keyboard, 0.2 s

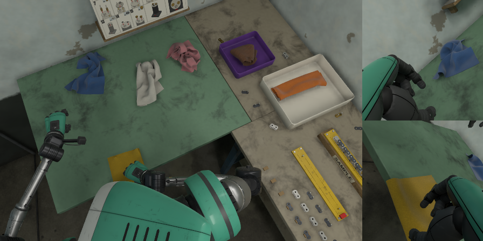R -200 1182 238, -9 99 6, -86 -11 50, 24, tips 15 20 124, 15 74 125, 6 44 74, -10 40 66, -21 39 60. L -470 1065 452, -9 91 41, 18 42 -89, 20, tips 15 -23 124, 15 -71 125, 6 -43 74, -10 -40 66, -21 -39 60. Base. Camera 2042, 0 92 39, 100 0 0

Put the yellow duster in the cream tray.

R> d1 f1 s5 i3 q1 j6 z2 thumb 0 -2 0
